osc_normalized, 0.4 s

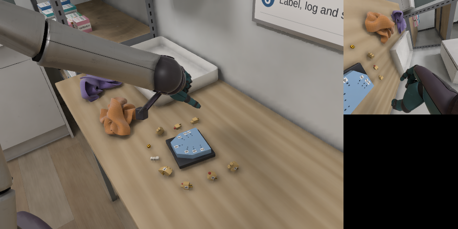R 617 100 142, 58 -19 -79, 31 95 0, 36, tips 15 12 124, 15 82 126, 6 44 74, -10 40 66, -21 38 59. Camera 134 -365 604, 53 60 -60, 68 -72 -12

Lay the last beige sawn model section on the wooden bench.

[-0.069, -0.053, 0.069, 0.000, 0.000, 0.000, 0.26, 0.000, 0.000, 0.000, 0.000, 0.000, 0.000, 0.000, 0.000, 0.000, 0.000, 0.000, 0.000, 0.000, 0.000, 0.000]
